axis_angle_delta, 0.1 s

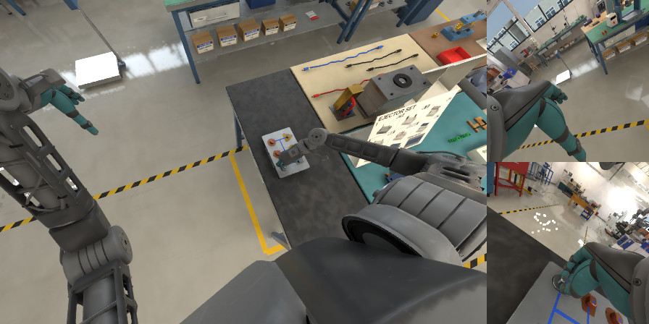R 275 -335 58, 0 9 -100, 24 97 9, 9, tips 15 33 125, 24 57 125, 6 57 125, -10 43 56. L 642 153 478, 0 0 -100, -100 0 0, 96, tips 15 12 123, 21 -106 124, 4 -106 125, -13 -107 122. Base. Camera 202 -31 835, 25 -18 -95, -59 -81 0

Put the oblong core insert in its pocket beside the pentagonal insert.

right position: 0.1 0.1 -0.3; rotation: -0.15 -0.99 0.02 0.1; gripper: 0.0; thumb: 0.0 0.9 -0.3; index: -0.1 -0.4 0.0; middle: 0.0 -0.5 -0.2; ring: 0.0 0.0 0.0
left position: 0.0 0.0 0.0
base: 0.0 0.0 0.0
